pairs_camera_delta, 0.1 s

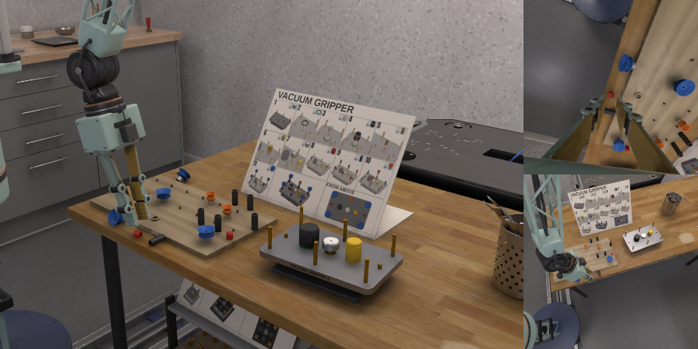R -288 88 1359, 22 94 25, 52 -33 79, 28. Base. Camera 650, 0 -93 -37

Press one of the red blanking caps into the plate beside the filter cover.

position x=-10 y=+15 z=+10 rotation rx=-0.5 ry=-2.5 rz=-0.5
